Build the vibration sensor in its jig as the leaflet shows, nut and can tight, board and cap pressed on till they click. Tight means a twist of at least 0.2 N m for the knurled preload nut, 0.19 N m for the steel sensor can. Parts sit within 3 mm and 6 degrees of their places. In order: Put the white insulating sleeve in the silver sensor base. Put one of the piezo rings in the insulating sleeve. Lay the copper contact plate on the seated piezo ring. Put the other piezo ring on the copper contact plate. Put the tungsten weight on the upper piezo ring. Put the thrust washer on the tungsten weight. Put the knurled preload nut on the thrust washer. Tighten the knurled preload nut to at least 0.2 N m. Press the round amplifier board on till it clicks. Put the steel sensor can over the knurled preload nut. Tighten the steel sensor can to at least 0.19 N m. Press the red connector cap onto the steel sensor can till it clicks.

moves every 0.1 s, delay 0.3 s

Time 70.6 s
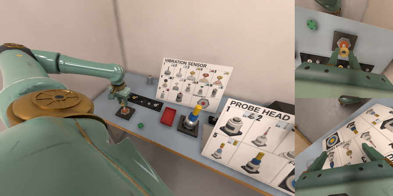C545 R628577270500600500429500570110e612514200 L462614349500600499409500542030e399534324 E548545

L499504500
L500504500
L501504500
L501505500
L500505500
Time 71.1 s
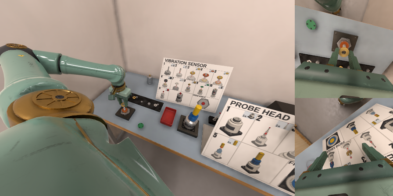C545 R628577270500600500429500570110e612514200 L462616350500600499409500542030e399534325 E548545

L500504500
L500504499
L499504499
L499504500
L500504501
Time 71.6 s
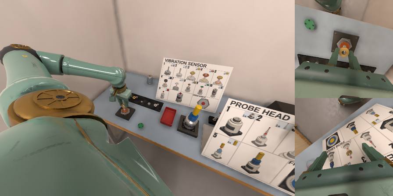C545 R628577270500600500429500570110e612514200 L463619350500600499409500542030e400535326 E548545

L500504500
L500504500
L500503499
L500502499
hold
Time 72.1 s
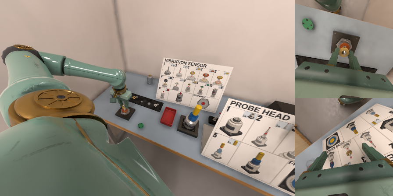C545 R628577270500600500429500570110e612514200 L462621350500600499409500542030e401536326 E548545

hold
L500500499
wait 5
L499500500
L498501500
hold
L498500500
